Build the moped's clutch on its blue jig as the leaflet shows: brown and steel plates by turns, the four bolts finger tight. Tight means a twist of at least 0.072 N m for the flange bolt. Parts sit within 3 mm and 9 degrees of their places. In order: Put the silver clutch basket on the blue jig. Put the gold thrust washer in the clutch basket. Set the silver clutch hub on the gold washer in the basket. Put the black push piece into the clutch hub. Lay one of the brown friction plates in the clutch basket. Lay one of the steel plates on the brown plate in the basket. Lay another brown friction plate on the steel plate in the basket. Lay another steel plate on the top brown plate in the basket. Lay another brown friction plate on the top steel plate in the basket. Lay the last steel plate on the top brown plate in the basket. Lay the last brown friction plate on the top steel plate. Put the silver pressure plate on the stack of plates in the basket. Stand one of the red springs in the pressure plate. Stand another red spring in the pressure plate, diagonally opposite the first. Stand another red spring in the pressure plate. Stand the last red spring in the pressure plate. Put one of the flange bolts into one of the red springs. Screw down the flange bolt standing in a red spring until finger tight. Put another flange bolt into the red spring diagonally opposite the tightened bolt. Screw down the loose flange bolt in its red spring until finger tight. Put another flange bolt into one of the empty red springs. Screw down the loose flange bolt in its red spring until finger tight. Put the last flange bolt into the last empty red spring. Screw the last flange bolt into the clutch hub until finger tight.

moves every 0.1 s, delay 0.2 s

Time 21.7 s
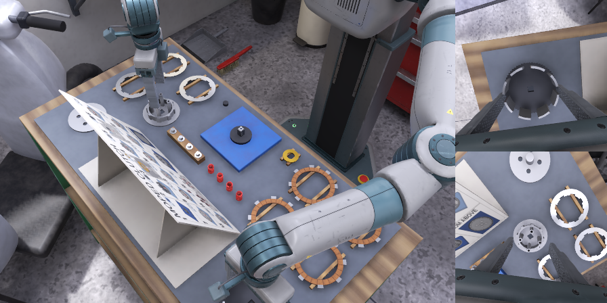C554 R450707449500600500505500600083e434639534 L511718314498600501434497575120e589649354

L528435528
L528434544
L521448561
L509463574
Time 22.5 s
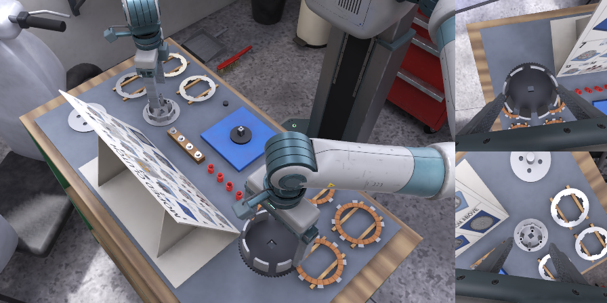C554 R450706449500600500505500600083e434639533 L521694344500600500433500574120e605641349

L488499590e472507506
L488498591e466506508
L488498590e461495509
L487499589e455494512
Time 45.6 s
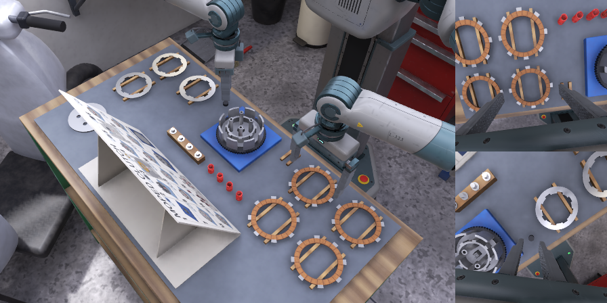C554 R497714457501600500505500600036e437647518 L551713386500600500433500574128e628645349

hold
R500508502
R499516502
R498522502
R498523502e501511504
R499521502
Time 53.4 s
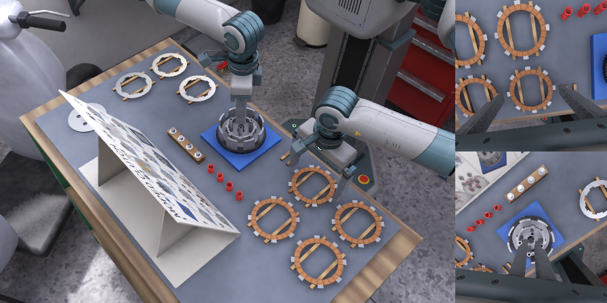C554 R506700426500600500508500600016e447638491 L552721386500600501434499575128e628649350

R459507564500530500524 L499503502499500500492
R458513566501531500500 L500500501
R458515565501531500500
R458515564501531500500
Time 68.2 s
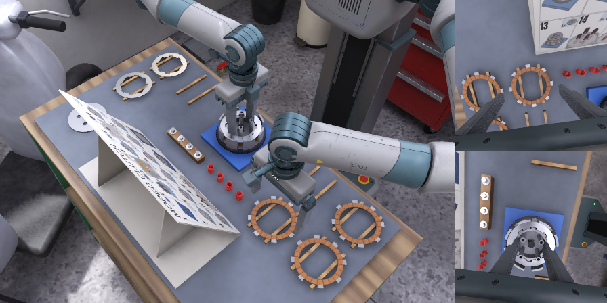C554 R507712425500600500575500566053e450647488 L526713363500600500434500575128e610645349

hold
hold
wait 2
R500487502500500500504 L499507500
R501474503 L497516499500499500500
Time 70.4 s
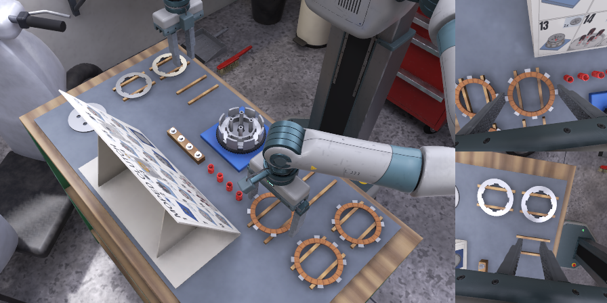C554 R462703483500600499574500567040e435639565 L524715366500600501433499574121e608647350

R475524536e514505541 L480472575
R485524521e508505522 L479474578
R494518509 L480474578
L480473578
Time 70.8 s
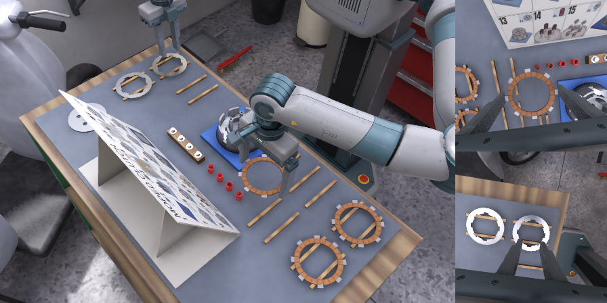C554 R453710497501600500574500567040e440640582 L517705388500600500433500574121e594642352

L481474577
L481478574
L484495561
L488512545
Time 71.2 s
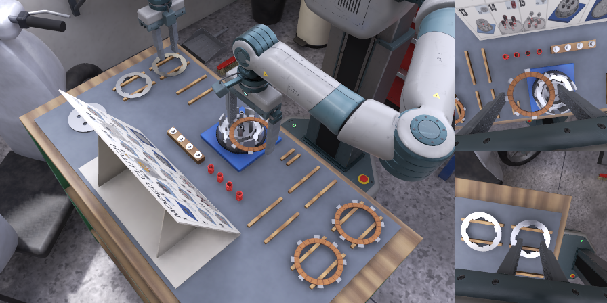C554 R452713498500600500574500567040e440641582 L510697413500600500433500574121e574640358

L494522526
L498522512
L500517504
L501513501
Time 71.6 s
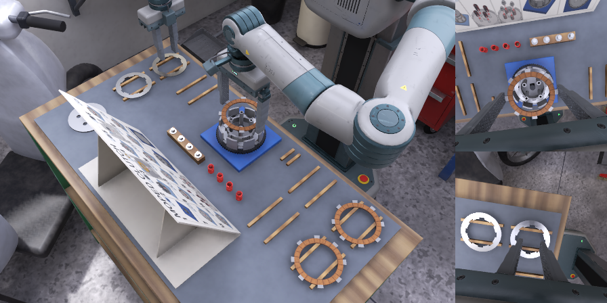C554 R452713498500600500574500567040e440641582 L507702425500600500433500574121e565644364

L501511501
L501509500
L502506500
hold
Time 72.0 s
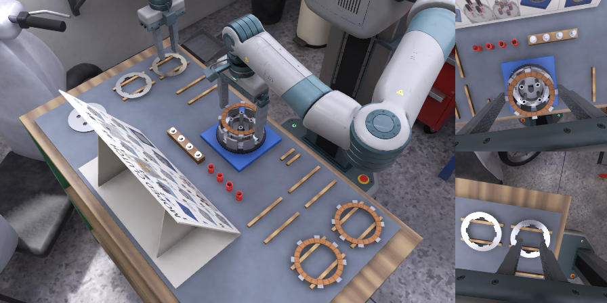C554 R452713498500600500574500567040e440641582 L507706425500600500433500574121e565646364

L502501500
hold
hold
hold
hold
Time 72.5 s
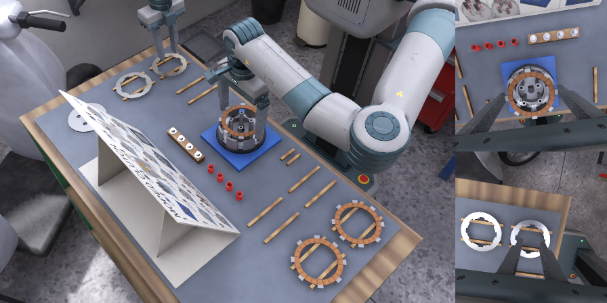C554 R452713498500600500574500567040e440641582 L507707425500600500433500574121e566647364

hold
R502499499 L502499499
R502499498 L503499499
hold
L502499499
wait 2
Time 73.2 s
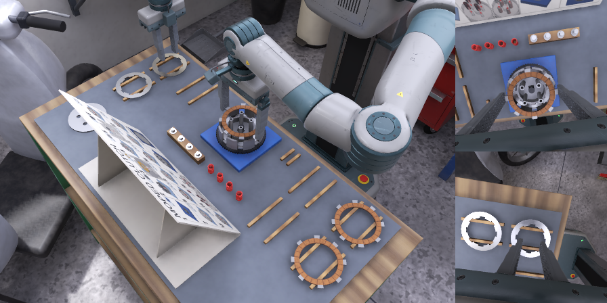C554 R452713498500600500574500567040e440641582 L507707425500600500433500574121e566647364

hold
L499499499
L499500498
hold
L500501499
L501502500
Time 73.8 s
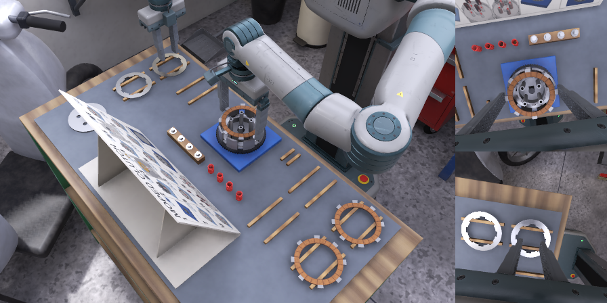C554 R452713498500600500574500567040e440641582 L506707424500600500433500574121e566647364

R502498500 L501503500
L501504500
L501504500
L502503500
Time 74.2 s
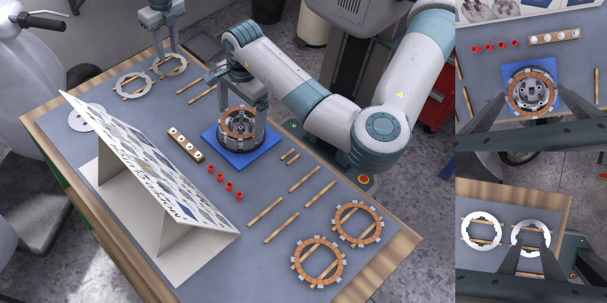C554 R452713498500600500574500567040e440641582 L506708424500600500433500574121e566648364

L502502501
L501502500
L501502500
L501502500
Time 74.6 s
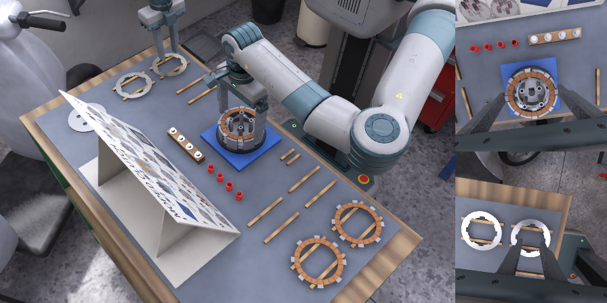C554 R452713498500600500574500567040e440641582 L506710424500600500433500574121e566649364

L502502500
L502503500
L501504500
L501504500
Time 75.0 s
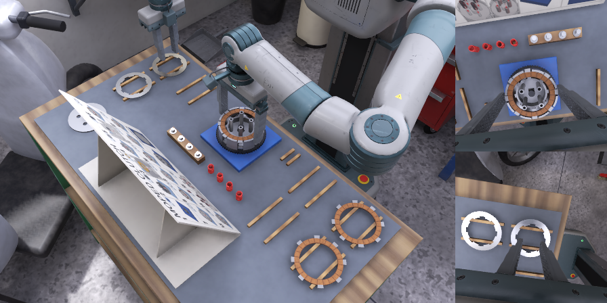C554 R452713498500600500574500567040e440641582 L506711424500600501433500574121e566649364

L501504500
L501503500
L501502500e499500501
L501502500e499497500
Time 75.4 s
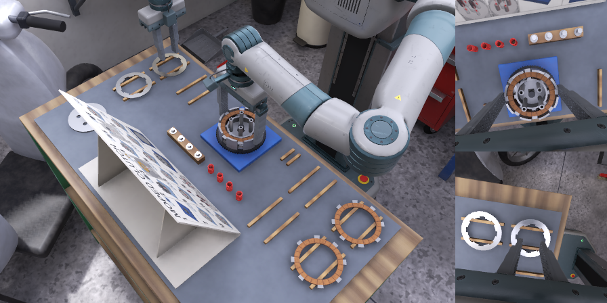C554 R452713498500600500574500567040e440641582 L506712424500600501433500574121e566650364

Le499497500
L501501500
R501499500 L501502500
L501503500
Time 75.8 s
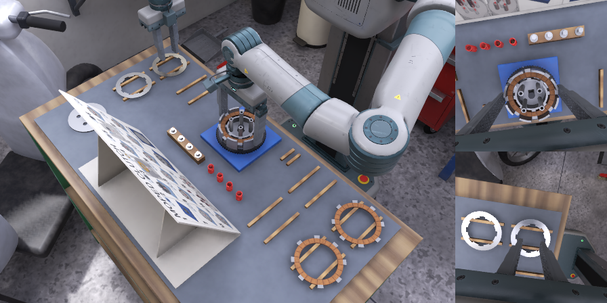C554 R452713498500600500574500567040e440641582 L506713424500600500433500574121e566649364

L501505500
L501505500
L501505500
hold
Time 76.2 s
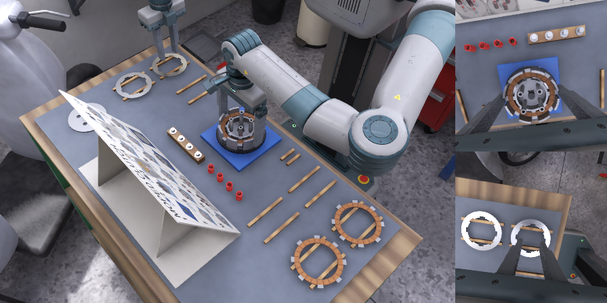C554 R452713498500600500574500567040e440641582 L506714424500600500433500574121e566650364

hold
hold
hold
L501500500500500500507
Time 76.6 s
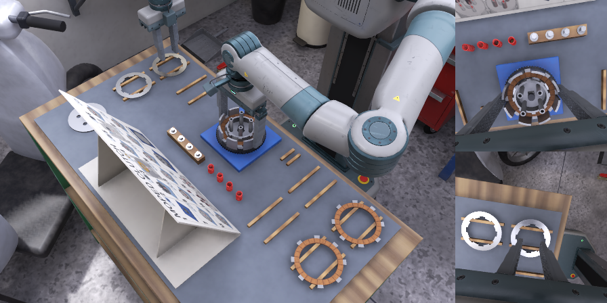C554 R452713498500600500574500567040e440641582 L506715424500600500433500574121e566651364

hold
hold
L502499500
R501502500 L502494500
R501509501500501500500 L501483500
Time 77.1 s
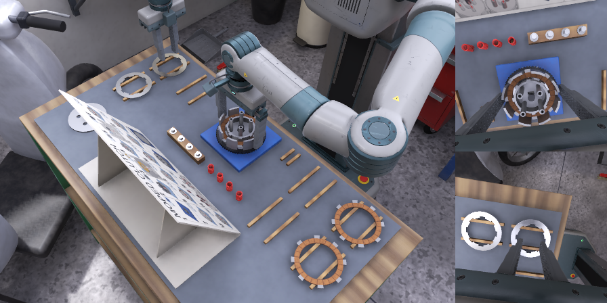C554 R452713498500600500574500567040e440641582 L506716424500600500433500574128e566651364

R500516501 L503469498
R500520500 L508455495
R500521499 L519454484
R501519499 L536466469
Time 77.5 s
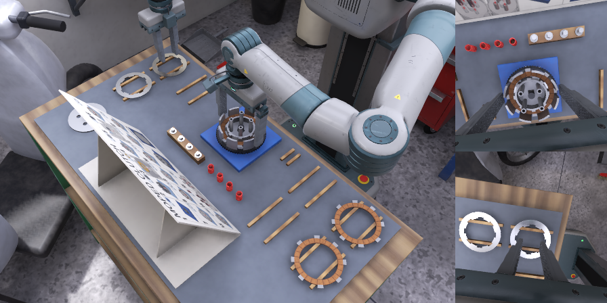C554 R452716498500600500575500566040e440643582 L506710424500600500433500574128e566646363

R501514500 L551482454
R502508500 L561494445500500500500
R502503500500500500516 L565499441
L566501441
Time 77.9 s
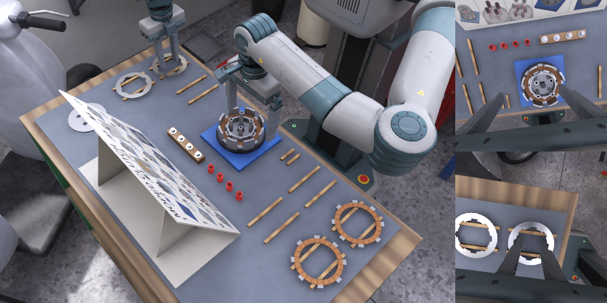C554 R452723498501600500575500566040e440645581 L517700414500600500433500574128e583642355

L567501440
L567502440e597492489
R501495501 L566502439
R501485501 L566502440
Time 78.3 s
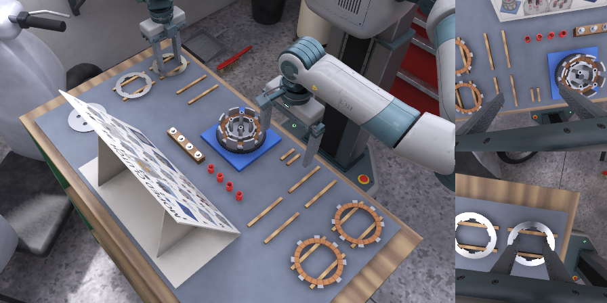C554 R452723498500600500575500566053e441645582 L538700395499600501433499574128e614641348

R504474495 L565501440
R512466483 L564502441
R523466468 L559508447
R535471453e483497438 L549521456
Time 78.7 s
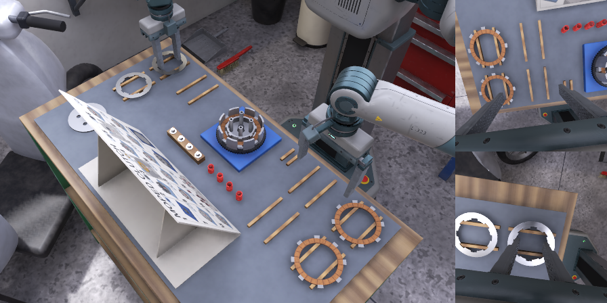C554 R452718497501600500575500566053e440643580 L559701375499600501433499574128e644638351

R543475442e482499423 L534530469
R548478436e485499412 L519532482
R549479435e491499407 L509526492499501500500
R550479436e497498407 L503515498
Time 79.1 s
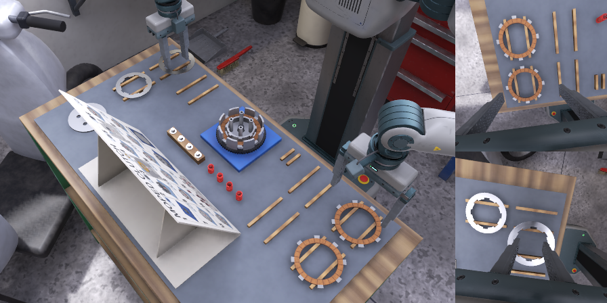C554 R463709482500600500575500566053e434643559 L574708362500600501433499574128e659638355

R550480436e503497408
R550480435e510495407
R550482433e516493408 L501500501
R551482433
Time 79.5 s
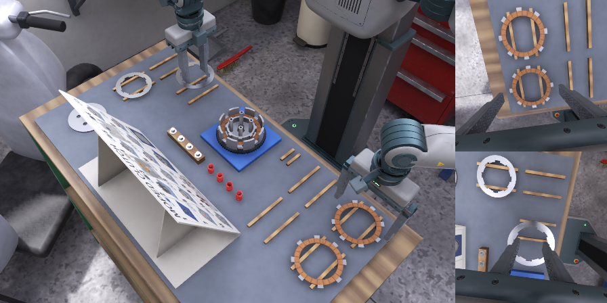C554 R479703461500600500575499566053e434642529 L575713360500600500434500575128e660639356

R552483434 L500499501
R551484436
R544492443
R534507457
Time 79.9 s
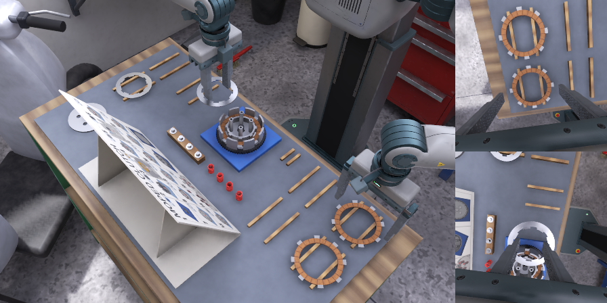C554 R495697439501600501575499566053e443639500 L575713360500600500434500575128e660639356

R522519474
R511524488
R504521496
R501516500
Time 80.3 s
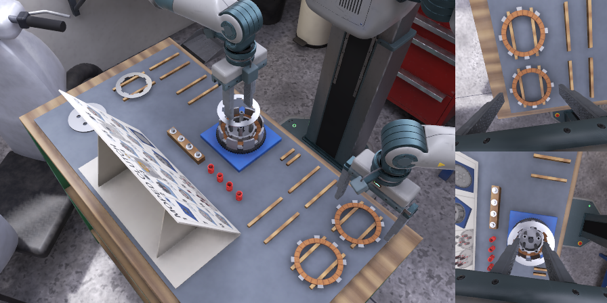C554 R506700425500600501575499566053e450641487 L575713360500600500434499575128e660639356

R501513501
R501510501
R501508501
hold
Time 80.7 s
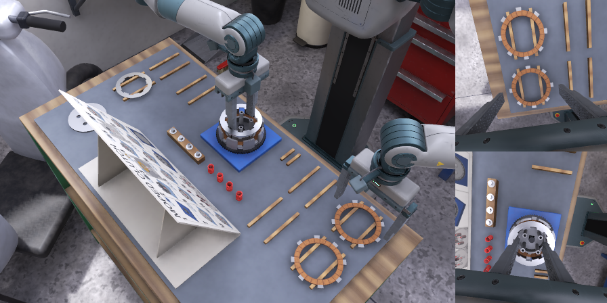C554 R507705424501600500575499566053e450644487 L575713360500600500434500575128e660639356

R500502502
hold
hold
hold
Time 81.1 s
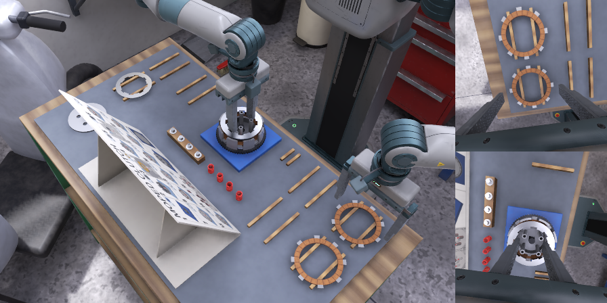C554 R507707424501600500575500566053e450645487 L575713360500600500434499575128e660639356

hold
hold
R500499502
R499499503 L499498502
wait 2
L499499502
L500499502
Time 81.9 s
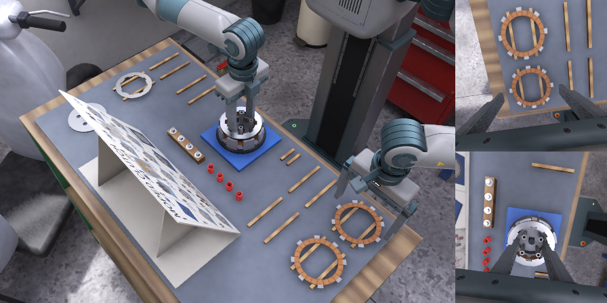C554 R507707425501600500575500566053e450645488 L575713360500600500434499575128e660639356

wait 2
R501499501
R502499501
R502500502
hold
R500502502
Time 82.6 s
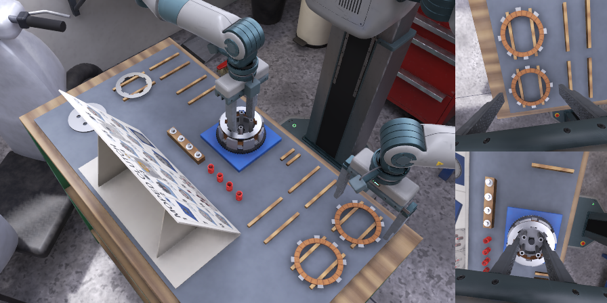C554 R507707424501600500575500566053e450645488 L575713360500600500434500575128e660639356

R500502502
R500503501
R500502501
R500502501
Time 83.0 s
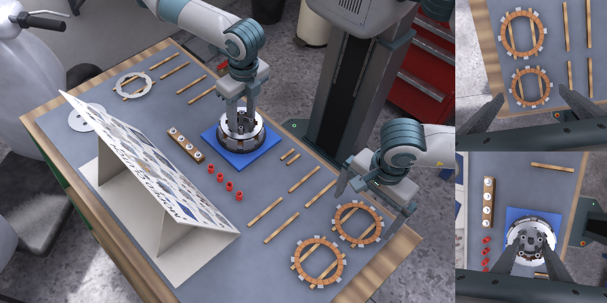C554 R507708425501600500575500566053e450646488 L575713360500600500434500575128e660639356

R500502501
hold
R500502501
R500502501
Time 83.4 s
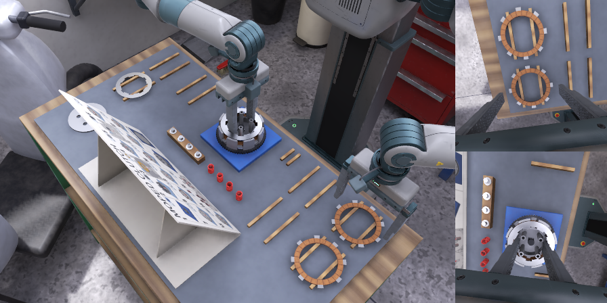C554 R507709425501600500575500566053e450647488 L575713360500600500434499575128e660639356

R500504501
R500504501
R500504502
R500503502
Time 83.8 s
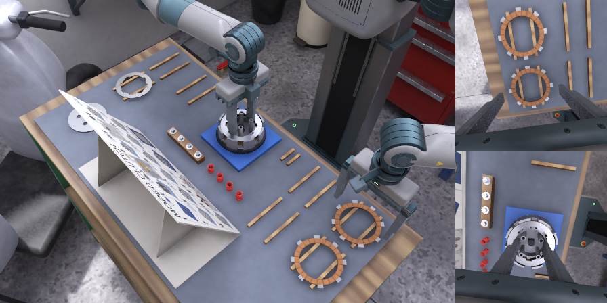C554 R507710424501600500575500566053e450647488 L575713360500600500434499575128e660639356

hold
hold
hold
hold
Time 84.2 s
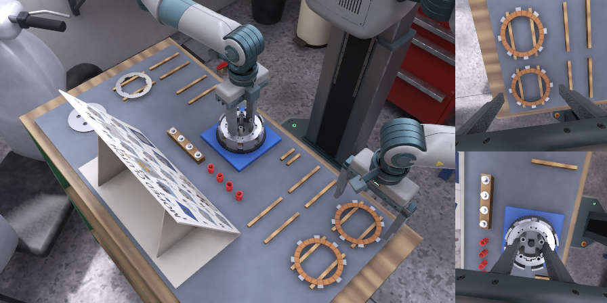C554 R507712424500600500575500566053e450648488 L575713360500600500434499575128e660639356

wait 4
R500499502500501500490
hold
hold
hold
R500499501
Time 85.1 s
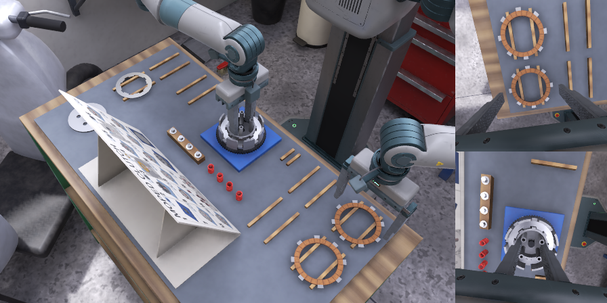C554 R507712425500600500575500566043e450648488 L575713360500600500434499575128e660639356

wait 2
R500488502500499500504 L500507501
R500476502 L500516500500499500500
R499459501 L500523500
R497449502500500500497 L500524500
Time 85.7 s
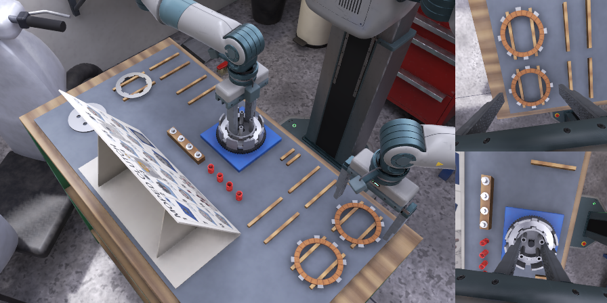C554 R507709425500600500575500566047e450646488 L575715360500600500433499575128e660640356

R487445511 L500521500
R473450522 L500518501
R456470533
R443492539500500500496 L500505502499500500492
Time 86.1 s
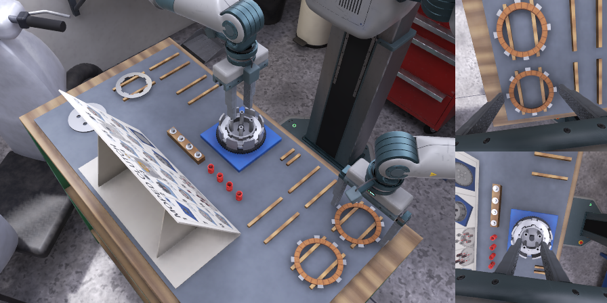C554 R503693427500600500575500566044e447636490 L575723360500600501433499574128e659642356

R435508543
R432515545
R431516545
R431517546 L501498501
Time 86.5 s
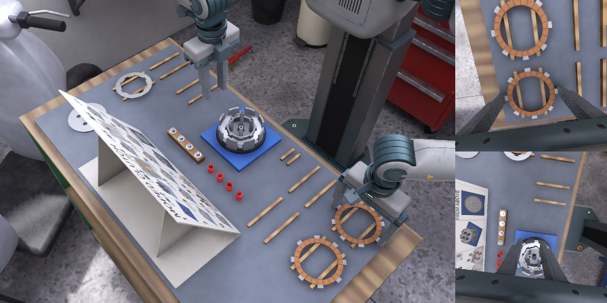C554 R484692439501600500575500566040e438637511 L575724360500600500433500574121e659643356

R432516546e488504570 L501489501
R432514546 L498478502
R433514546 L488467511e487491494
R433515545 L475463522
